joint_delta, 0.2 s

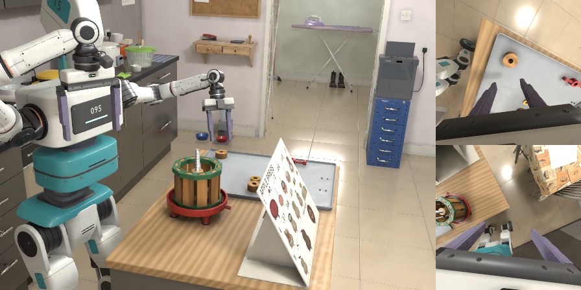R joints 144 45 -102 96 -49 112 -105, 360 -231 1260, 0 0 -100, -34 -94 0, 128. L joints 129 115 -108 100 -86 98 -52, 300 560 990, 25 -23 -94, 67 74 0, 66. Torso joints 386. Base. Camera 1248 -1099 1679, -47 81 -35, 86 51 2

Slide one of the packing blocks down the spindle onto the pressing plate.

L493518474454480467453500 B500500500
